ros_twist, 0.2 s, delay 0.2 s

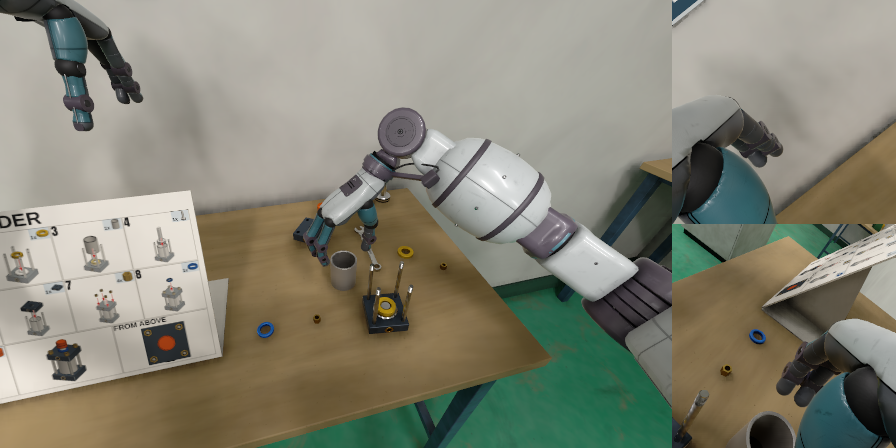R 672 -67 952, 0 0 -100, -26 97 0, 75, tips 21 10 153, 34 106 154, 9 106 155. L 741 306 1233, 0 0 -100, -100 0 0, 119, tips 21 14 152, 30 -130 154, 6 -130 154. Base. Camera 234 -8 1363, 79 -7 -61, -9 -100 0

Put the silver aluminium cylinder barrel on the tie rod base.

right_twist: {linear: {x: 0.000, y: -0.003, z: -0.060}, angular: {x: 0.00, y: 0.00, z: 0.00}}
right_gripper: {position: 0.072}
right_thumb: {thumb_x: 0.000, thumb_y: 0.000, thumb_z: 0.000}
right_index: {index_x: 0.000, index_y: 0.000, index_z: 0.000}
right_middle: {middle_x: 0.000, middle_y: 0.000, middle_z: 0.000}
left_twist: {linear: {x: 0.000, y: 0.000, z: 0.000}, angular: {x: 0.00, y: 0.00, z: 0.00}}
left_gripper: {position: 0.119}
left_thumb: {thumb_x: 0.000, thumb_y: 0.000, thumb_z: 0.000}
left_index: {index_x: 0.000, index_y: 0.000, index_z: 0.000}
left_middle: {middle_x: 0.000, middle_y: 0.000, middle_z: 0.000}
cmd_vel: {linear: {x: 0.000, y: 0.000}, angular: {z: 0.00}}
